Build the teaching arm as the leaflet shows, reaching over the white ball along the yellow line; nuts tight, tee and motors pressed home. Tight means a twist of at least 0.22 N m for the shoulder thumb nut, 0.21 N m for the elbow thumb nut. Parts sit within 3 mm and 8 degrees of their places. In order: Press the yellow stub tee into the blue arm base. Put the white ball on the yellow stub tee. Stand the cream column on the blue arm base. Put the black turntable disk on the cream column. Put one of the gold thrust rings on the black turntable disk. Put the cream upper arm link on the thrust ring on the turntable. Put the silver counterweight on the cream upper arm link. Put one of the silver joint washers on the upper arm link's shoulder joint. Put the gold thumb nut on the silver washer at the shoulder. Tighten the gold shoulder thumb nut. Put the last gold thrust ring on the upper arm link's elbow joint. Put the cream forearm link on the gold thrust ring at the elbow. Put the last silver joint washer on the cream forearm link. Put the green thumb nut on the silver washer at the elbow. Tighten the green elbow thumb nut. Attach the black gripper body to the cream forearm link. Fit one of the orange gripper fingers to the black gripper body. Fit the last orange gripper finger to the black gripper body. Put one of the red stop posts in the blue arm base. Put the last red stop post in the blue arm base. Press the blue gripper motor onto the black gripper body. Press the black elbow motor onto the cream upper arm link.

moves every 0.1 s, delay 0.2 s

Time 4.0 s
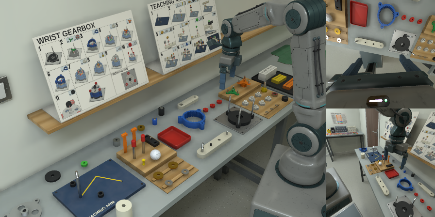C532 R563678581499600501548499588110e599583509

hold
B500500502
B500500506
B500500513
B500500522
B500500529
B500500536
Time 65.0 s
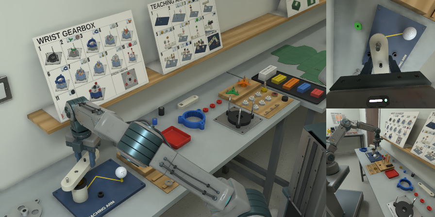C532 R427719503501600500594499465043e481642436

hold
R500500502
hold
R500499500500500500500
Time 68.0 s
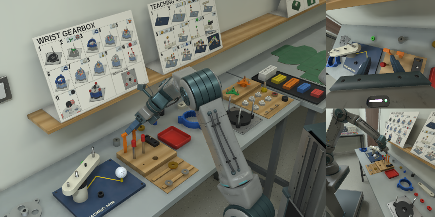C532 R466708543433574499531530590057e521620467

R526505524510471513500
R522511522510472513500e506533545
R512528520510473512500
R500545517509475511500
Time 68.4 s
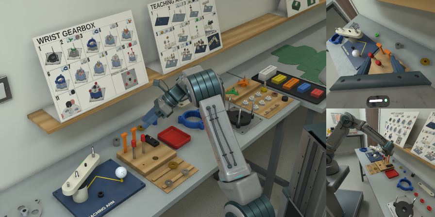C532 R478709553426564479488517598057e526629485

R490553514507480509500
R485549512505485506500
R480533515504492503500
R477518520
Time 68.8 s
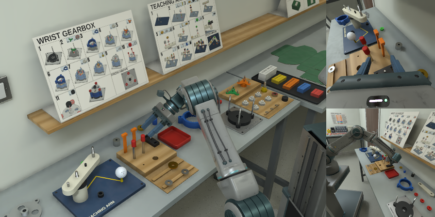C532 R478726560427557462456503590057e526648503

R474507521501500501500
R471504517
R466502509
R464501502500501500500
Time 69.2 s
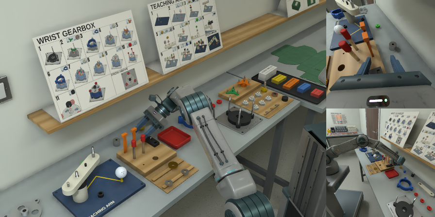C532 R468734567428556460451500587057e523663511

R464501497
R465503496
R468504496
R471504497
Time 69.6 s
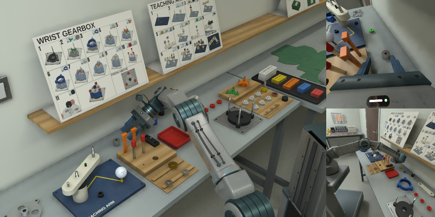C532 R452735568428556460452500587057e517672512

R482502499
R492501499
hold
hold
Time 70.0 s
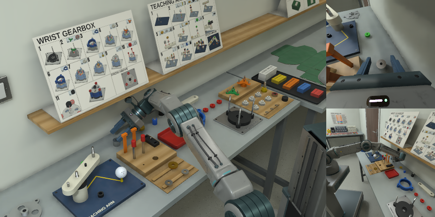C532 R444736567428556460452500588057e514675512

hold
R500507499
R499514499
R499518499
R499515499
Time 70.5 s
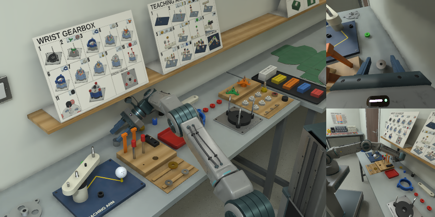C532 R444737567427556460452500588057e514677512

R500509499
Re497503500
hold
R500500500
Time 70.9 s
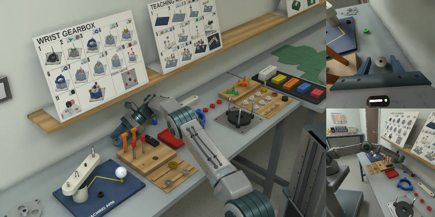C532 R444742567427556460452500588057e514679512

hold
hold
hold
R501500500500500500460
R501500500500500500460
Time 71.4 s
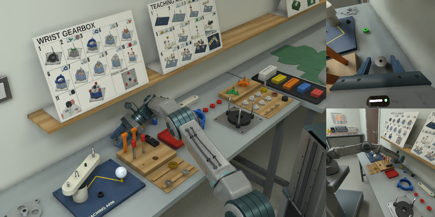C532 R444743567427556460452500588057e513679512

R500500500500500500465
hold
R503494500
R508485500
R516479501
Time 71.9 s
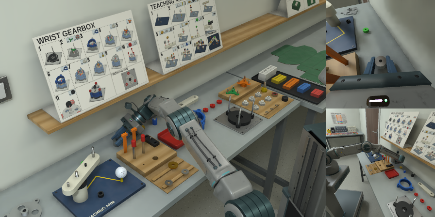C532 R444743567427556460452500588030e513679512

R525481503
R532486504
R535487504
R534485501
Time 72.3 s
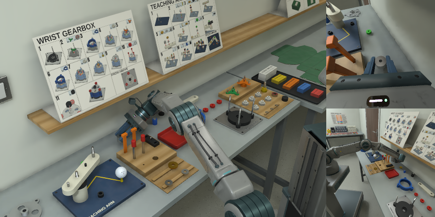C532 R450737567427556461452500588030e516672512

R533484496e510478496
R531483491
R529483485
R526483481
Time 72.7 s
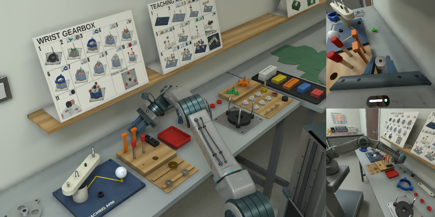C532 R465730567427556461452500588030e522661510

R523483479
R517475480499498500500
R509459483499497500500
R494455476500495500500
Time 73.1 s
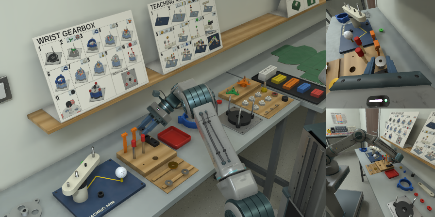C532 R475724560427556461452499588030e526649504

R478467459500492500500
R465486445500490500500e482476469
R460498441500490500500
R459502441500490500500
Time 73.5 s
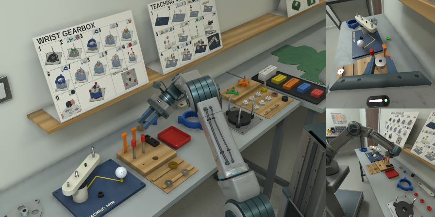C532 R473710550430556456447500585030e525640497

R460502441500490499500
R460499442500490500500
R459497442500491500500
R459495443500491500500
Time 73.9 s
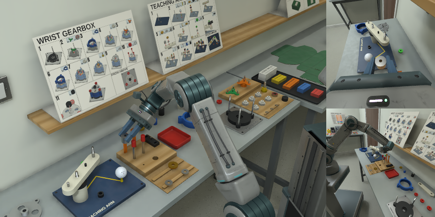C532 R454710523438556445434500575030e516632482

R459493443500490500500
R459491442500490500500
R458489443500491500500
R458488444500491500500e482499477
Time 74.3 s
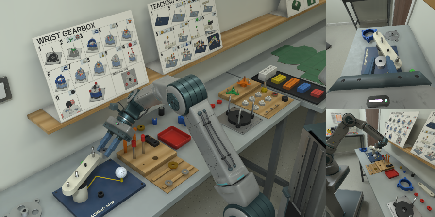C532 R438708500446556438424500565030e511629473

R459489448499491500500
R466496458499492500500
R476504470500494501500
R486507483500497501500
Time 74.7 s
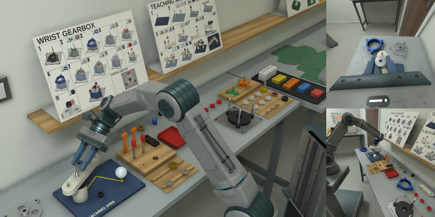C532 R423704481454556432417500556030e505629466

hold
hold
R501499501
hold
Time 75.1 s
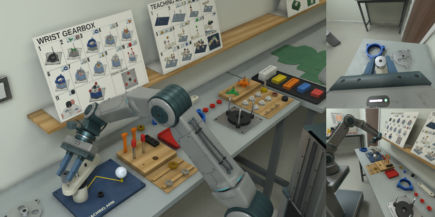C532 R415706472457556429414500552030e501631465

hold
R501504500
R503509500501500500500
R502512500
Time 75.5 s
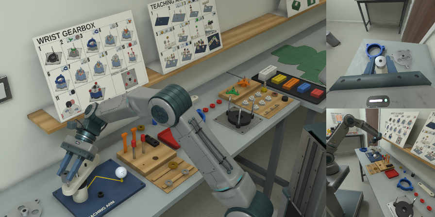C532 R416706472457556429415500552030e501631465

R502511500
R501507500
hold
hold
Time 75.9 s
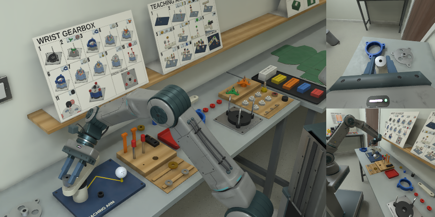C532 R416710472457557430415499552030e500632465

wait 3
R499499499
hold
R500500499
hold
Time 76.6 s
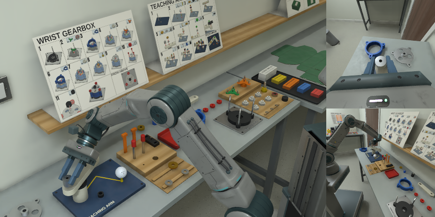C532 R416710472457557430415499552030e500632465

hold
R500505500
R500509499
R500510500
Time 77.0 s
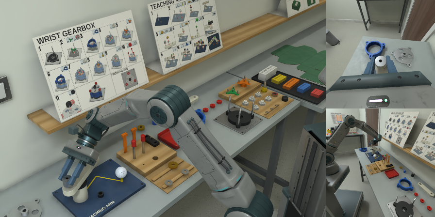C532 R416711472457557430415499552030e500632465

R501506500
R501503500
hold
hold
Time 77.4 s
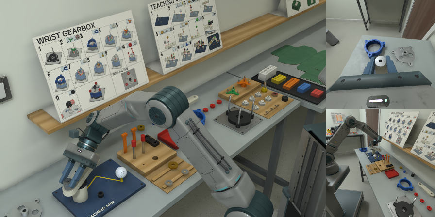C532 R416714472457557430415499552030e499633466

R500501500500500499517
hold
hold
hold
R500493500
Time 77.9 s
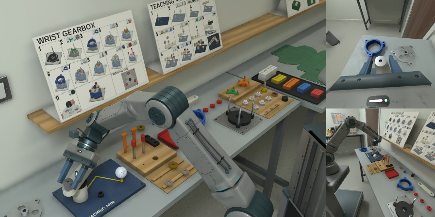C532 R416714472457557430415500552047e499634466

R500482500500501500500
R503469501501504497500
R509460504501510493500
R519467510501517489500
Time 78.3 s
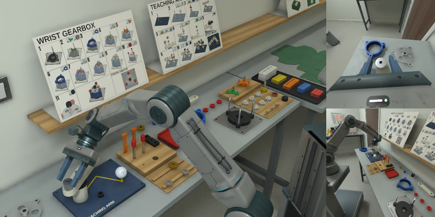C532 R417708472457558431416501554047e501631464

R532487516502522486500
R541507519502525484500
R546517520502526483500
R548521520502527482500
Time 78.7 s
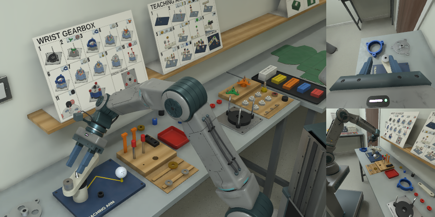C532 R428701478450567445435513575047e513620456

R549523519503527482500
R550523518503526482500
R551522518503526482500
R550521519502526482500
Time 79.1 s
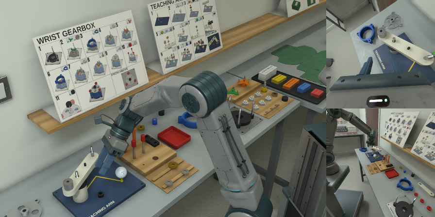C532 R445709484451579464468522592047e521615451

R549522519502526482500
R549522519503526482500
R550522518503526482500
R551521518503527482500
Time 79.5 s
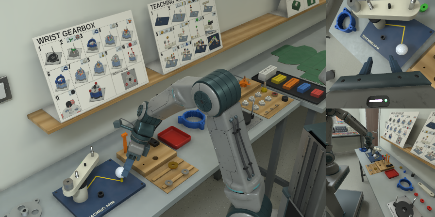C532 R466718492462591482509523597047e528611447

R551520519503527482500e496501495
R549521519502526483500e489503497
R546523516502524483500
R538524513502521485500
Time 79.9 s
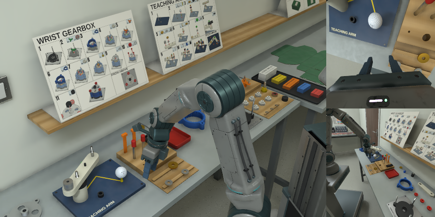C532 R486726499481598497548512587047e530610444

R525523508502515489500
R514518504501509494500
R506509502500504497500
hold
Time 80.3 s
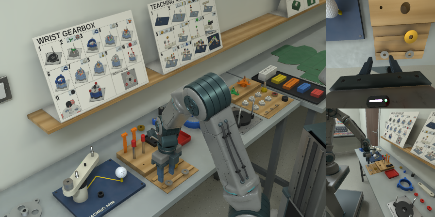C532 R500736503499600501571500570047e521613446

hold
hold
hold
R501507502
R502513504
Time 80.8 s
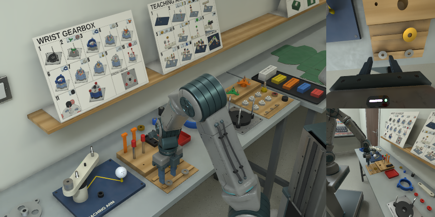C532 R501737503500600501572499570047e520614446

R503517504
R502515502
R501509501501500500500
hold
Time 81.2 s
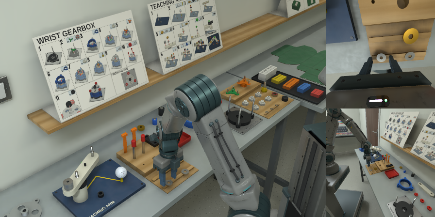C532 R501742504500600501572500570047e517616449

R500500500
hold
hold
hold
R500500499500500500460
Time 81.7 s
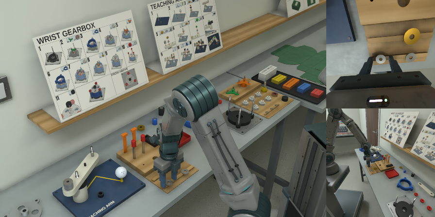C532 R502743505500600502572499570047e516617450

R500500500500500500460
R500500500500500500460
R500500500500500500490
R499498500500500500490
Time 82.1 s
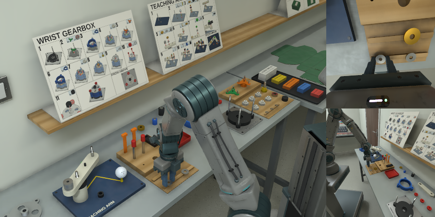C532 R502743505500600502572499570029e516617450

R495490499500500500490
R488480497500501500500
R471474493500503500500
R454473489500505500500
R442474486500505500500
